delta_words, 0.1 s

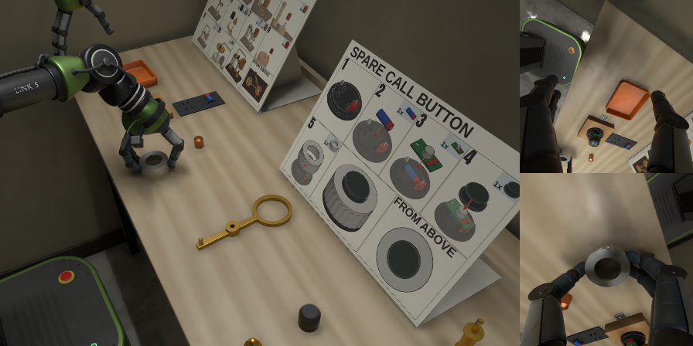R -218 659 738, 0 100 0, -100 0 -5, 51, tips 0 -34 145, 12 34 146, -12 34 146. L -437 565 1092, 0 100 0, 61 0 79, 126, tips 0 75 145, 12 -74 147, -12 -74 147. Base. Camera 683, 0 68 73, 100 0 0

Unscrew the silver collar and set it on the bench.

R down 4 away 1 close 15t500523494i500482496m500481495 B500500500
